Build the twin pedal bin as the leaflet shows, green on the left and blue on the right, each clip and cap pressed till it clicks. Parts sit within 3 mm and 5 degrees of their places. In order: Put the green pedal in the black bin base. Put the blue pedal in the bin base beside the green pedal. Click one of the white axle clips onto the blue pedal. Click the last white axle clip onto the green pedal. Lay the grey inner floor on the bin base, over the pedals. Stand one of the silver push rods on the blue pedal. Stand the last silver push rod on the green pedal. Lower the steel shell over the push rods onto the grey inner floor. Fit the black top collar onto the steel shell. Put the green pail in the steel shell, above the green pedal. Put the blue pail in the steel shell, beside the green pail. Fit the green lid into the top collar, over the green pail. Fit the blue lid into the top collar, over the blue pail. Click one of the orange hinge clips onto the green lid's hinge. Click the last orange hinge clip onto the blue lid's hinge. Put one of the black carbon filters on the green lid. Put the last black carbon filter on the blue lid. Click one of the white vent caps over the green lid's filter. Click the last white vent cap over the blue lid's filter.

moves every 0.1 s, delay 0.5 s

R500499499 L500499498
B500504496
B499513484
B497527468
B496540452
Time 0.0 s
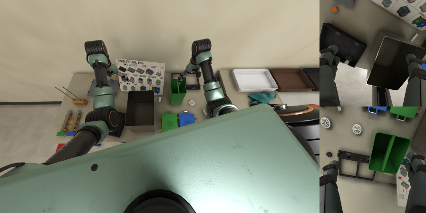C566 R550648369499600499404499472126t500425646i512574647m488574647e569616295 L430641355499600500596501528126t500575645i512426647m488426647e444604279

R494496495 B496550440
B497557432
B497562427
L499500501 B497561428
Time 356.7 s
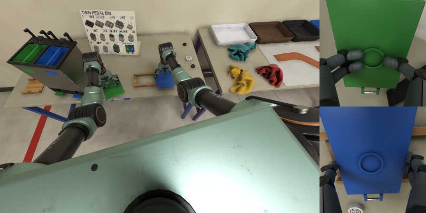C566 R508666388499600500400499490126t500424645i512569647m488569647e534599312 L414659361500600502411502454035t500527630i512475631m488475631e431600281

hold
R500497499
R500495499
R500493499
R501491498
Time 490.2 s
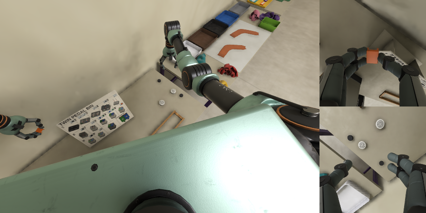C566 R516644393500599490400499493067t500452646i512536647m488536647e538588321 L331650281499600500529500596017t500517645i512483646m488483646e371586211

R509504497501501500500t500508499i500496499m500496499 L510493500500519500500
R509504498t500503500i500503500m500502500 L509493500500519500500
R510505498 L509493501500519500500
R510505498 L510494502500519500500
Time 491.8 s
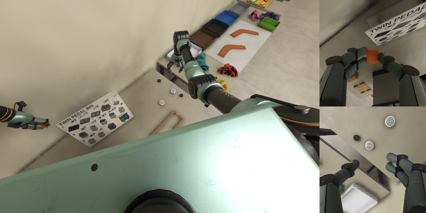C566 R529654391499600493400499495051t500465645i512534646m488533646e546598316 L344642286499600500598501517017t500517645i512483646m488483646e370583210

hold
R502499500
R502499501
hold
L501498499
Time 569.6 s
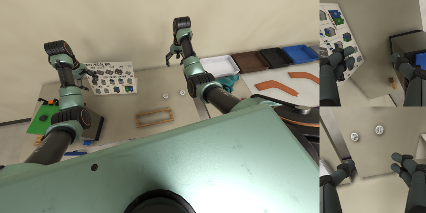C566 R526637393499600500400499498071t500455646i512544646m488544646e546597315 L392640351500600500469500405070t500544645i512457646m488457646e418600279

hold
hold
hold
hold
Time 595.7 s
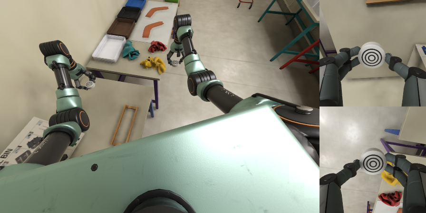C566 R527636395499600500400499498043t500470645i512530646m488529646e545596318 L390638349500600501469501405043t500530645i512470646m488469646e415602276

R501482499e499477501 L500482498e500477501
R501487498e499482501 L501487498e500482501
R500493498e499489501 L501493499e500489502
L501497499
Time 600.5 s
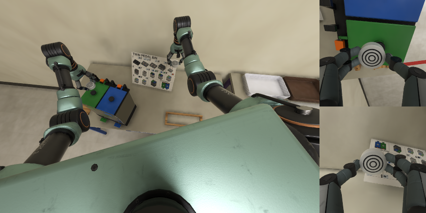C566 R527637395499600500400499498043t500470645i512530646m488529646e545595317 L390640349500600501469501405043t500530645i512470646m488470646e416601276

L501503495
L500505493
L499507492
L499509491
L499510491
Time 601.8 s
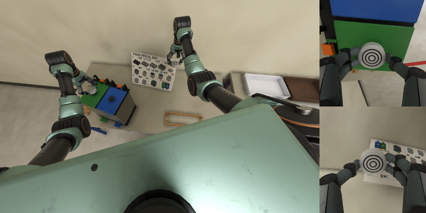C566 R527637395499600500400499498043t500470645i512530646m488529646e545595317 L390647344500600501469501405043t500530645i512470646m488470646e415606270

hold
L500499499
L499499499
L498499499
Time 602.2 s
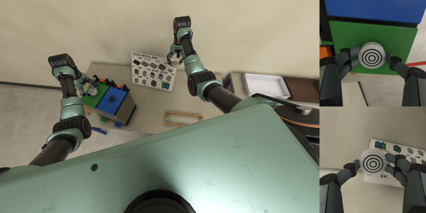C566 R527637395499600500400499498042t500470645i512530646m488529645e545595317 L390651344500600500469501405043t500530645i512470646m488470646e416606270

L497499500
L496499500
L496499500
L497499499
L498498499
hold
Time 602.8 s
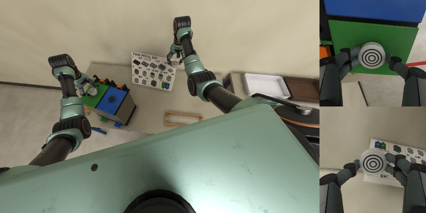C566 R527637395499600500400499498042t500470645i512530646m488529645e545595317 L389651344500600501469501405043t500530645i512470646m488470646e415606270

L500498499
L500499499
hold
hold
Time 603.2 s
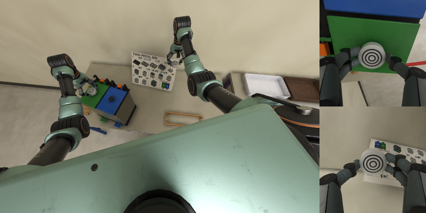C566 R527637395499600500400499498042t500470645i512530646m488529645e545595317 L387651344500600501469501405043t500530645i512470646m488470646e414605270

hold
hold
L501499498
L502500498
hold
L502500499
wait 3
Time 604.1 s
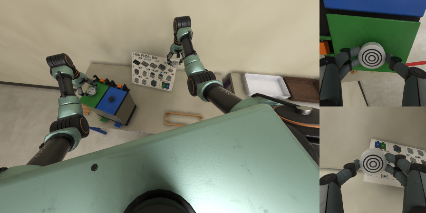C566 R527637395499600500400499498042t500470645i512530646m488529645e545595317 L387651344500600501469501405043t500530645i512470646m488470646e414605270

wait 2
R500500498 L501500498
R501501498 L501501498
R501502498e499500502 L501502499e500501502
R501502499e499502502 L500502499e500503503
R500503499e499502503 L500503499e500503503
R500503499e499501502 L500503499e500502502
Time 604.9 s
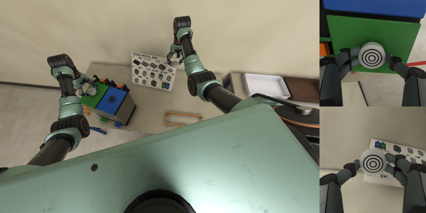C566 R527637395499600500400499498042t500470645i512530646m488529645e545595317 L387651345500600501469501405043t500530645i512470646m488470646e415605270

R500503498e499501502 L501503498e500502502
R501503498e499502502 L501503498e500502502
R501502498e499501502 L501502498e500502503
R501501499e499500502 L501501499e500500503
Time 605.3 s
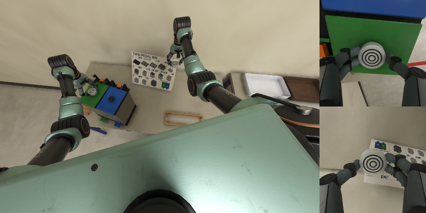C566 R527637395499600500400499498042t500470645i512530646m488529645e545596318 L387651345500600501469501405043t500530645i512470646m488470646e414606271

R500500499m500484496
hold
hold
hold
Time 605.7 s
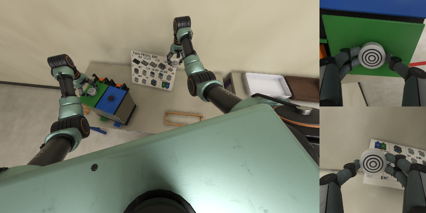C566 R527637394499600500400499498042t500470645i512530646m488529645e545595317 L388651344500600501469501405043t500530645i512470646m488470646e415605270

hold
R501500498 L500501499
R501501498 L500502499
R501502499e499501502 L500503498e500502502
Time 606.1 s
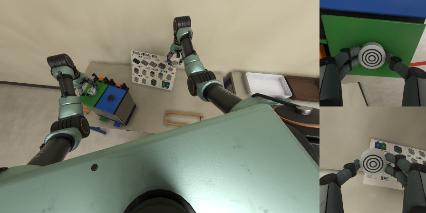C566 R527637395499600500400499498042t500470645i512530646m488529645e545595318 L387651345500600501469501405043t500530645i512470646m488470646e414605271

R500503499e499502502 L501505498e500504502
R500503499e499503502 L501506498e500504502
R500503499e499502502 L501507498e500503502
R500503499e499502502 L501508498e501503501
R500502500e499501502 L501509498e501502501
R499499500e499498501 L500500500500500500500e500498502
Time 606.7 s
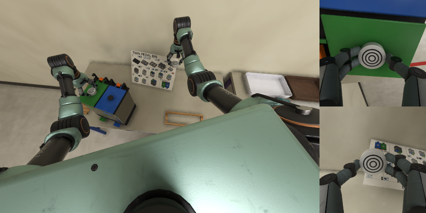C566 R527637395499600500400499498042t500470645i512530646m488529645e545596318 L387650345500600501469501405043t500530645i512471646m488470646e414606271

hold
hold
hold
R501499498
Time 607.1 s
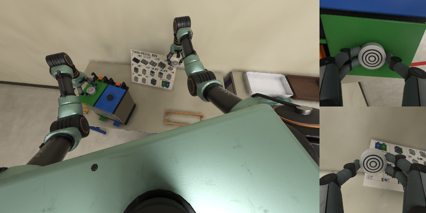C566 R527637395499600500400499498042t500470645i512530646m488529645e544595318 L387649345500600501469501405043t500530645i512471646m488470646e414605272

hold
R501497499 L500499499
R500495499e499493502 L500496499e500494501
R500494499e499492501 L500495499e500492501
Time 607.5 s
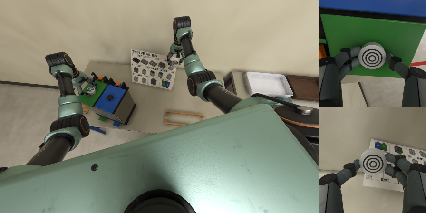C566 R527637395499600500400499498042t500470645i512530646m488529645e545595318 L387649345500600501469501405043t500530645i512471646m488470646e414605271

hold
hold
hold
hold
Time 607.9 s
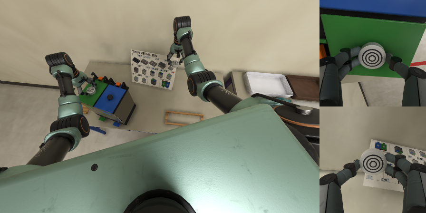C566 R527637395499600500400499498042t500470645i512530646m488529645e545595318 L387649345500600501469501405043t500530645i512471646m488470646e414605271

L500498499
R501501498 L500499499
R501502498e499500502 L500501499e499501502
hold
hold
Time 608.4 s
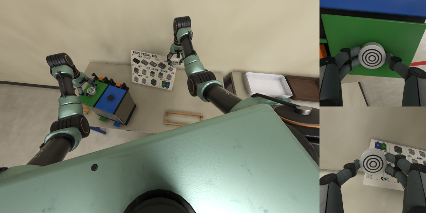C566 R527638394499600500400499498042t500470645i512530646m488529645e545596317 L387650345500600501469501405043t500530645i512471646m488470646e415605271

hold
hold
Lt500485496i500512498m500512497
Lt500496499i500503499m500504499
Lt500501500i500499500m500499500
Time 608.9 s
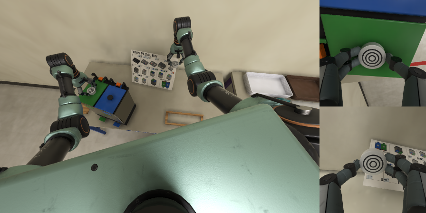C566 R527638394499600499400499498042t500470645i512530646m488529645e545596317 L387649345500600501469501405043t500530645i512471646m488470646e414605271

Lt500502500i500498500m500498500
Lt500503500i500497500m500497500
L501499498t500504500i500496500m500496500
Lt500508500i500492500m500492500
Lm500494501
Lt500504500i500495501
hold
Lm500499500
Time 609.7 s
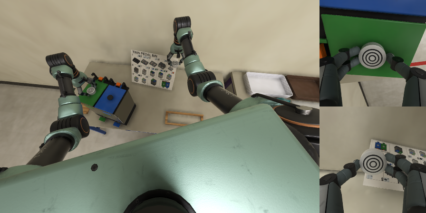C566 R527638394499600500400499498042t500470645i512530646m488529645e545596317 L387650345500600501469501405049t500534645i512468646m488467646e414605271

hold
hold
hold
L500493499
L501487499
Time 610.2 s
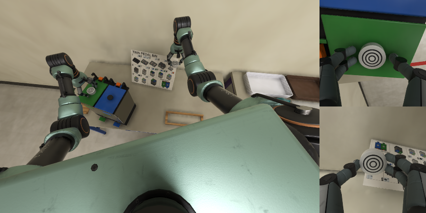C566 R527638394499600500400499498042t500470645i512530646m488529645e545596317 L387650345500600501469501405064t500541645i512460647m488460647e414605271

L501480499500500499500
L501479498
L500482499
L500488498
L501493498
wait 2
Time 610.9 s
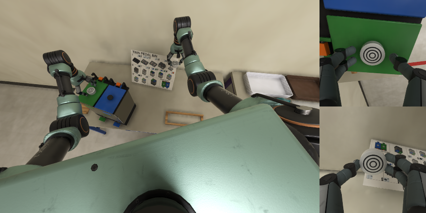C566 R527638394499600500400499498042t500470645i512530646m488529645e545596317 L387644345501600501469501405064t500541645i512460647m488460647e413604272

L500499499
L500498499
R500494499e499493502 L500494499e500493503
R500488499e499486502 L500488499e500486503
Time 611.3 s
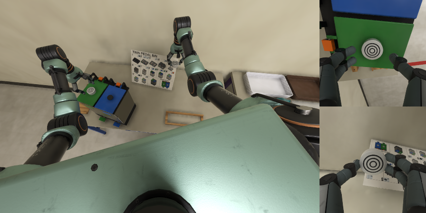C566 R527638394499600500400499498042t500470645i512530646m488529645e545596317 L388640345501600501469501405064t500541645i512460647m488460647e413603272

R500483498e499481502 L500484499e500482503
R501487498e499485502 L501487498e500485502
R501494498
hold
hold
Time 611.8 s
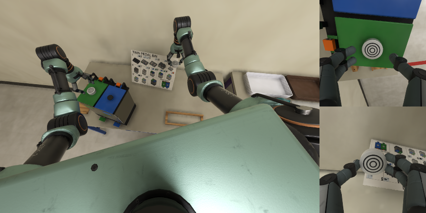C566 R527637394499600500400499498042t500470645i512530646m488529645e545595317 L387640345501600501469501405064t500541645i512460647m488460647e413603272

hold
hold
B500500502
B498500508
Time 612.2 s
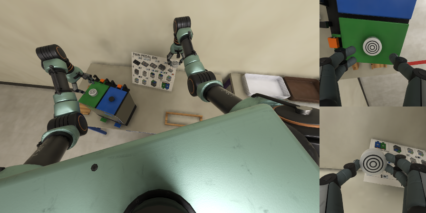C566 R527638395499600500400499498042t500470645i512530646m488529645e545595318 L387640345501600501469501405064t500541645i512460647m488460647e413603273

B494499519
B490498531
L499499496500500500500 B487497542
L500498496 B484496552
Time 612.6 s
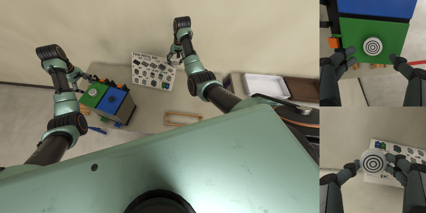C566 R527638394499600500400499498042t500470645i512530646m488529645e545595317 L387640345501600501469501405064t500541645i512460647m488460647e413603272

B481496562
B479495569
B478495575
B476494580
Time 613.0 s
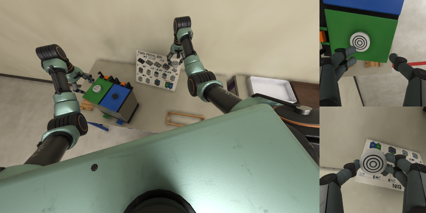C566 R527638394499600499400499498042t500470645i512530646m488529645e545596316 L387640344501600501469501405064t500541645i512460647m488460647e413603271

B475494582
B475493583
B476494581
B477494578
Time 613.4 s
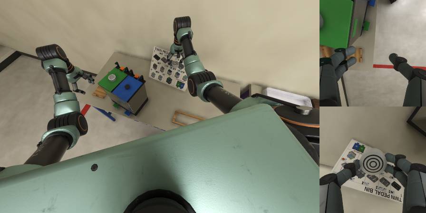C566 R527638394499600500400499498042t500470645i512530646m488529645e547596317 L388640345501600501469501405064t500541645i512460647m488460647e414603276

B478494574
L501499500 B479495570
B482496561
B485497552
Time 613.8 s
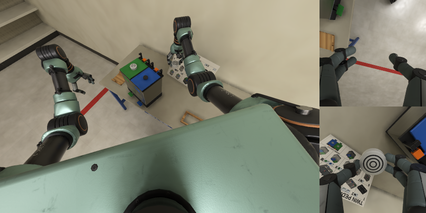C566 R527637394499600500400499498042t500470645i512530646m488529645e545596318 L388640345501600501469501405064t500541645i512460647m488460647e414603273

Rt500522493 B487497543
B490498533
B494498521
hold
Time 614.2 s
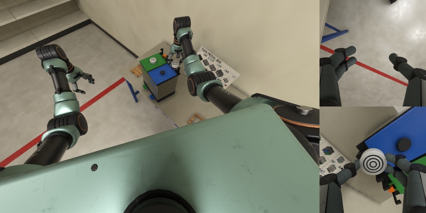C566 R527638395499600500400499498042t500470645i512530646m488529645e545595318 L387640345501600501469501405064t500541645i512460647m488460647e413603273

hold
hold
hold
R500498497
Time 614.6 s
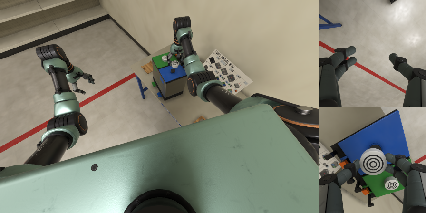C566 R527637395499600500400499498042t500470645i512530646m488529645e546595318 L387640345501600501469501405064t500541645i512460647m488460647e414603274

hold
hold
hold
hold
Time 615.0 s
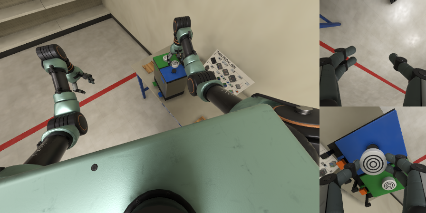C566 R527638395499600499400499498042t500470645i512530646m488529645e545595317 L387640345501600501469501405064t500541645i512460647m488460647e413603272

hold
R501501498 L501501499
R501508498e499507502 L501508498e500507502
R501517498e499515502 L501517498e500516502
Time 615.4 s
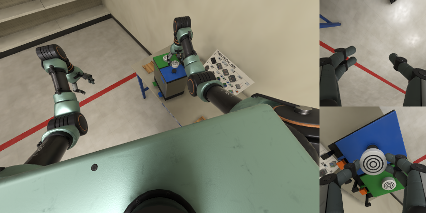C566 R527637394499600500400499498042t500470645i512530646m488529645e545596318 L387640345501600501469501405064t500541645i512460647m488460647e413603273

R500522498e499520502 L500522498e500521502
R500521499e499519502 L500522499e500520502
R500518499e499518502 L500518499e500518503
R501510499e499511502 L501510499e500512503
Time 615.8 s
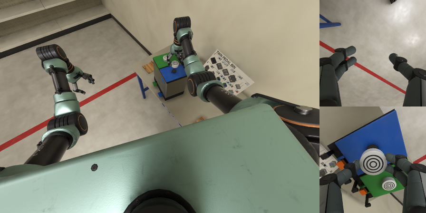C566 R527638394499600500400499498042t500470645i512530646m488529645e545595317 L388640345501600501469501405064t500541645i512460647m488460647e413603272

hold
hold
hold
hold
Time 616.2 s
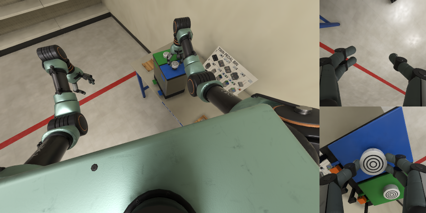C566 R527638394499600500400499498042t500470645i512530646m488529645e545595317 L387641345501600501469501405064t500541645i512460647m488460647e413602272

hold
L500500499
R500500498
R500501498 L500501498
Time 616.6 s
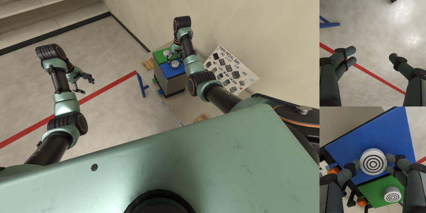C566 R527637394499600500400499498042t500470645i512530646m488529645e545596317 L388640345501600501469501405064t500541645i512460647m488460647e413603273

R500502498 L501502498
R501502498e499501502 L501503498e500502502
R501503499e499503502 L501503499e500504503
R501504499e499503502 L500503499e500504503
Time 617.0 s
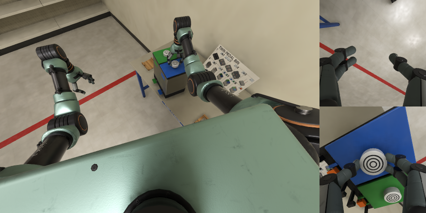C566 R527637394499600500400499498042t500470645i512530646m488529645e545595317 L388640345501600501469501405064t500541645i512460647m488460647e413603272

R500503499e499502502 L500502499e500503503
R500503498e499502502 L500503499e500502502
R500503498e499502502 L500504498e500503502
R501503498e499502502 L500503498e500502502
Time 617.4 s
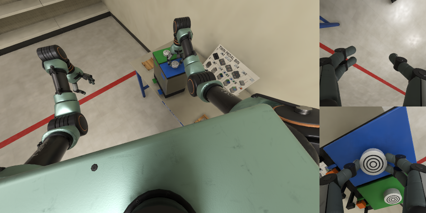C566 R527638394499600500400499498042t500470645i512530646m488529645e545595317 L388640345501600501469501405064t500541645i512460647m488460647e413603272

R501503498e499501502 L501503499e500502502
R500499499e499497502 L501498499e500497502
hold
hold
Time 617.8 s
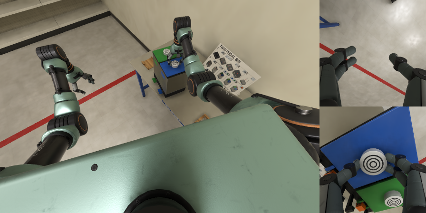C566 R527638394499600500400499498042t500470645i512530646m488529645e545595317 L387640345501600501469501405064t500541645i512460647m488460647e413603272

R501500498
R501499498
hold
L500499499
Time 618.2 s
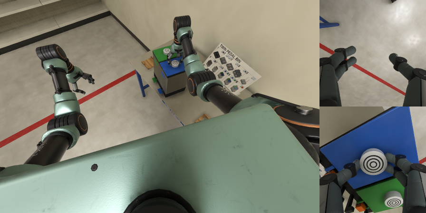C566 R527637395499600500400499498042t500470645i512530646m488529646e545596318 L387640345501600501469501405064t500541645i512460647m488460647e413603273

R501500498
hold
hold
R501500498
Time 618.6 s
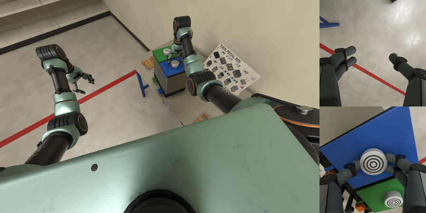C566 R527637395499600500400499498042t500470645i512530646m488529646e545595318 L387640345501600501469501405064t500541645i512460647m488460647e413603272

R501501497
hold
R501501498
hold
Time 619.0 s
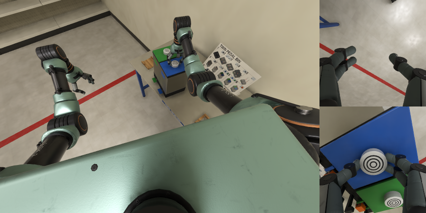C566 R527637394499600500400499498042t500470645i512530646m488529646e545595317 L387640345501600501469501405064t500541645i512460647m488460647e413603273

hold
hold
hold
R501499499
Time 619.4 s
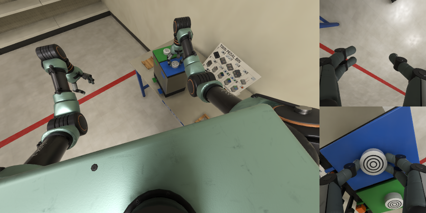C566 R527638394499600499400499498042t500470645i512530646m488529646e545596317 L387640345501600501469501405064t500541645i512460647m488460647e413603273

R501500499 L501501499
R501502499 L501502498
R500503498e499502502 L501503498e500503502
R500504498e499504502 L500503499e500504503
R500505499e499504502 L500503500e500503503
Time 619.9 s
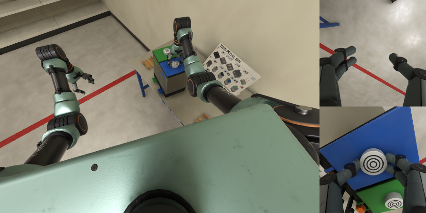C566 R527638394499600500400499498042t500470645i512530646m488529646e545596317 L387640345501600501469501405064t500541645i512460647m488460647e413603272

R500506499e499502501 L500502500e500501502
R501507499e499502500 L501503500e500502502
R501508499 L501503500
hold
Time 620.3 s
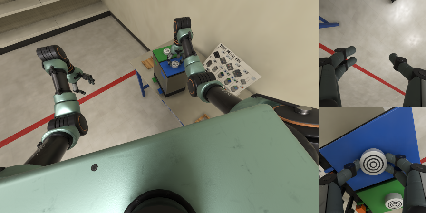C566 R527637394499600500400499498042t500470645i512530646m488529646e545595317 L387640345501600501469501405064t500541645i512460647m488460647e413603273

R501500500500500500500
hold
L501499500
hold
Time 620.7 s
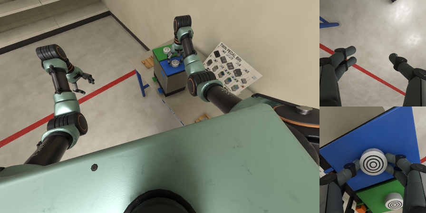C566 R527636395499600500400499498042t500470645i512530645m488529645e545595319 L387640345501600501469501405064t500541645i512460647m488460647e413603274

hold
hold
R500499499 L501496499
R500496499e499493501 L501494499e500493502
